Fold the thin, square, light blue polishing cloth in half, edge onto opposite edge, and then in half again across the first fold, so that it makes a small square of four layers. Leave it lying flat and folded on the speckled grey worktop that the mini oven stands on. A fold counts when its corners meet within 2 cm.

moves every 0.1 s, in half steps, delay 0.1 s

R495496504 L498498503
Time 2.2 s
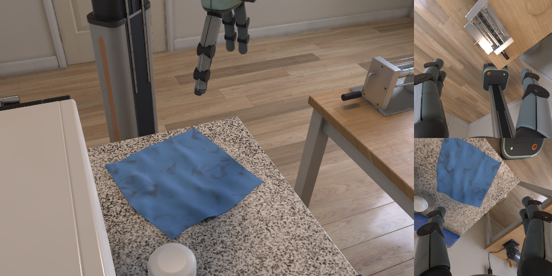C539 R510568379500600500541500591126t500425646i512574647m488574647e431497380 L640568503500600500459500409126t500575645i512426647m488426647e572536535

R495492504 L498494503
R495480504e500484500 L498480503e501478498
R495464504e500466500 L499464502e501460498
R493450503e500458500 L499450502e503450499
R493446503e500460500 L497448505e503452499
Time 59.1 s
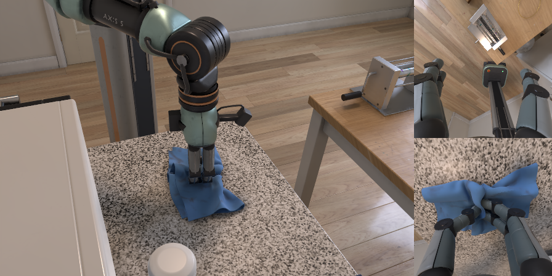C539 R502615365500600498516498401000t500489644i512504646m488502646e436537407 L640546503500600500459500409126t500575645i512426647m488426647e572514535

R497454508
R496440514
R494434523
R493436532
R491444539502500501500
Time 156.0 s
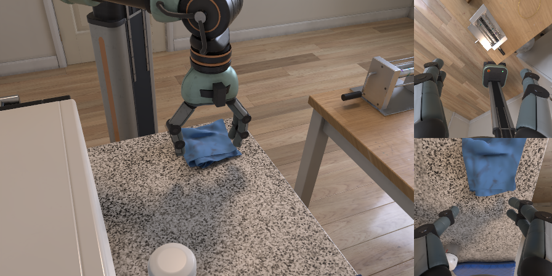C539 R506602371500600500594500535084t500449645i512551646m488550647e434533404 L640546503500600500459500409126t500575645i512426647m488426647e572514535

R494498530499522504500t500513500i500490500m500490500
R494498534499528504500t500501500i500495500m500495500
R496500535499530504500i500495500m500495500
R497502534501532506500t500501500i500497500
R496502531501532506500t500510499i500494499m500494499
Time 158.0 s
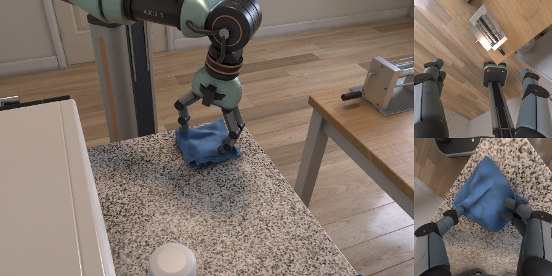C539 R505612388483598508590519460068t500457645i512542646m488542647e442546418 L640546503500600500459500409126t500575645i512426647m488426647e572514535

R487508506489500476500
R491506506492500480500t500498500i500502500m500503500
R496504502496500488500
R500500500499498494500
R504500501498494499500
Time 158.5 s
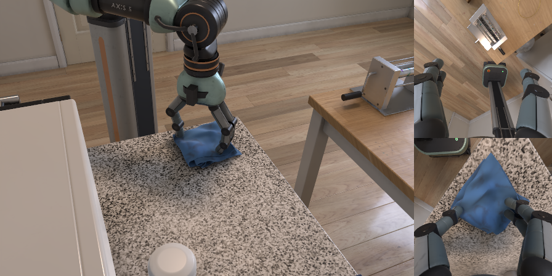C539 R503614389501600500591499459072t500455645i512544646m488545647e429542417 L640546503500600500459500409126t500575645i512426647m488426647e572514535

R510500499500488500500
R517500497500482500500m500499500
R518500495500478500500
R521500494500474500500
R523500494500472500500
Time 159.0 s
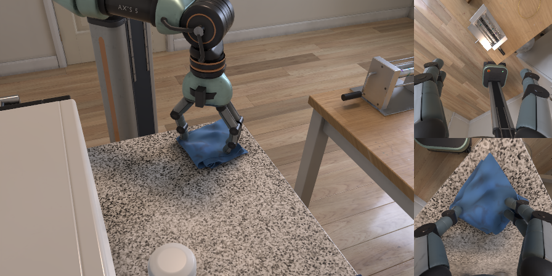C539 R506614388501600500596499471073t500454645i512544646m488544647e433543418 L640546503500600500459500409126t500575645i512426647m488426647e572514535

R523500494498472499500
R523500494499472497500
R523500494501472498500
R523500494500472500500m500501500
R522500496500474500500
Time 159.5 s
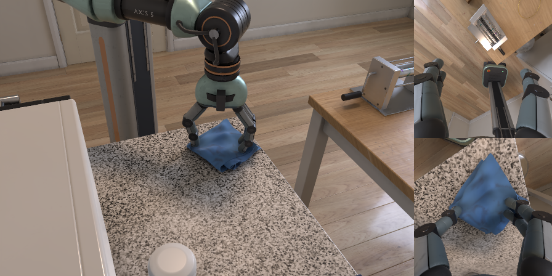C539 R513614386501600500600499497073t500454645i512544646m488544647e440546419 L640546503500600500459500409126t500575645i512426647m488426647e572514535

R519500496500476500500t500501500
R518500495498478499500
R514500497498482499500t500502500
R511498498501486498500t500502501
R508498498501490498500
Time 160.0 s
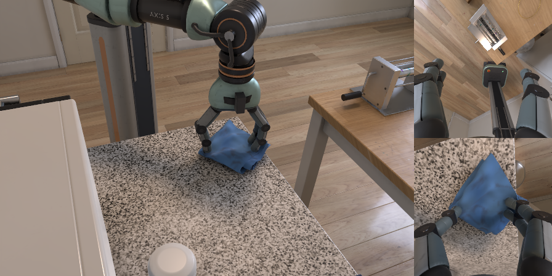C539 R518614385501600500598499519073t500454645i512544646m488544646e447548420 L640546503500600500459500409126t500575645i512426647m488426647e572514535

R503492499
R501482503500498500500
R503466502499494502500
R511456502497492505500t500503499i500496500m500496500
R525460502497490508500t500511499i500488500m500488500
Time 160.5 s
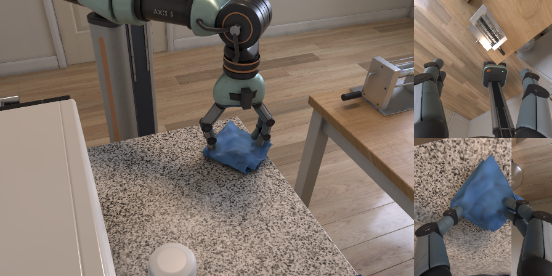C539 R520610384500600500597500524071t500456646i512544646m488545647e447547419 L640546503500600500459500409126t500575645i512426647m488426647e572514535

R539468502497488508500t500511499i500488500m500488500
R542480502498488506500t500512500i500488500m500488500
R539490502499492504500t500512500i500488500m500488500
R532498502498494503500t500512500i500488500m500488500
R522500503498496503500t500503500i500498500m500498500
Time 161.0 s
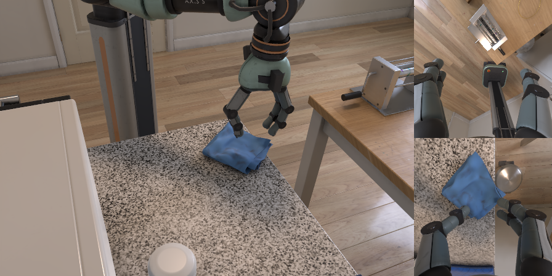C539 R529604384495600498594506533042t500470645i512530647m488530647e460549421 L640546503500600500459500409126t500575645i512426647m488426647e572514535

R511498502t500512497i500491498m500491498
Rt500501500i500499500m500498500
Rt500510497i500491498m500491498
Rt500498501i500499501m500499501
Rt500504499i500496499m500496499
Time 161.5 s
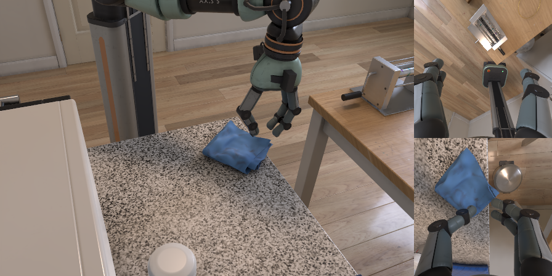C539 R532604384493600497593507535020t500482644i512519645m488519646e465549422 L640546503500600500459500409126t500575645i512426647m488426647e571514535

Rt500496502i500501501m500501501
R497498501
hold
R497500501
hold
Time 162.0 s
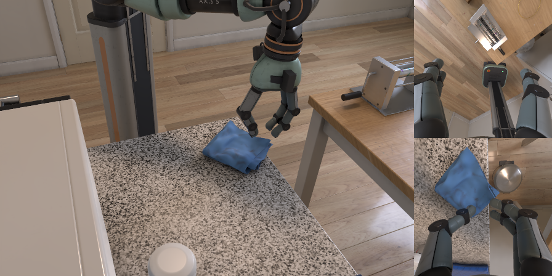C539 R532604384493600497593507535023t500479645i512520646m488519646e465549422 L640546503500600500459500409126t500575645i512426647m488426647e571514535

hold
hold
R494502513502500494500
R487510523505500489500
R483518525506500484500
R486520522507500483500
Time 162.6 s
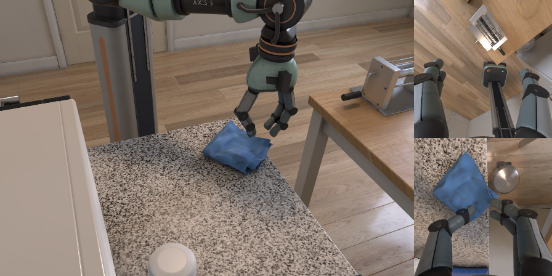C539 R531606386497600499594503535023t500479645i512520646m488519646e461550423 L640546503500600500459500409126t500575645i512426647m488426647e571514535

R490520515507500483500
R496518507504500486500
R498518503502500494500
R499518502499500502500
R502514501497500508500
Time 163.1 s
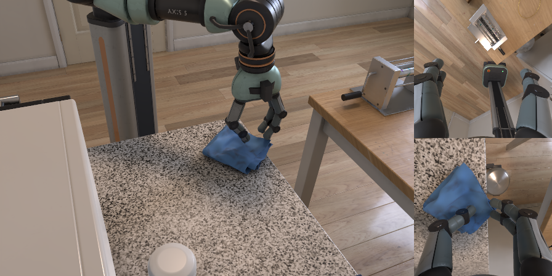C539 R529611389509600503593490535023t500479645i512520646m488519646e452550423 L640546503500600500459500409126t500575645i512426647m488426647e572514535

R502510504495500511500
R504506505493500517500
R508504506493500522500
R510504507492500523500
R510504507489500524500
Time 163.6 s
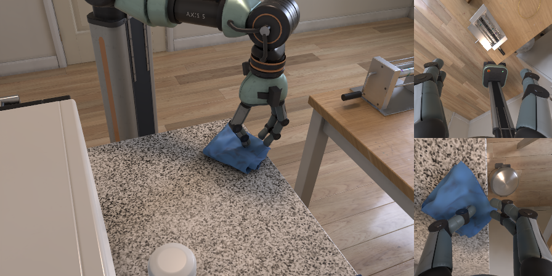C539 R530615390496600499594504535023t500479645i512520646m488519646e462552427 L640546503500600500459500409126t500575645i512426647m488426647e571514535

R508502506490500522500
R504502505492500519500
R501502503496500514500
R499500502495500511500
hold
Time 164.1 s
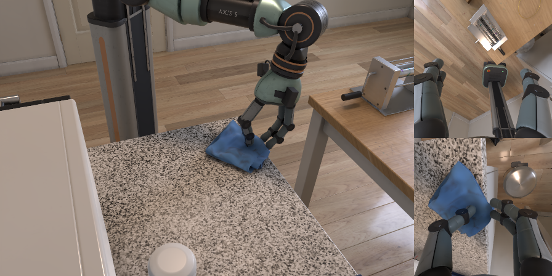C539 R532616390478597492591524534023t500479646i512520646m488519646e475552432 L640546503500600500459500409126t500575645i512426647m488426647e571514535

hold
hold
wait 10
R499496502
R499490502501500498500
R501482503503500495500
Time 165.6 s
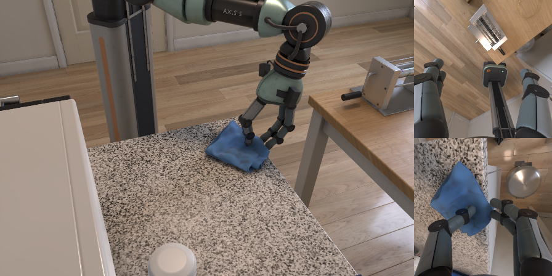C539 R532615391475596491590526534023t500479646i512520646m488519646e476552433 L640546503500600500459500409126t500575645i512426647m488426647e571514535

R499474502504500491500
R494466498503500488500
R481460492506500484500
R471456486508500481500t500496500i500505500m500505500
R460464481508500481500t500491500i500509500m500510500
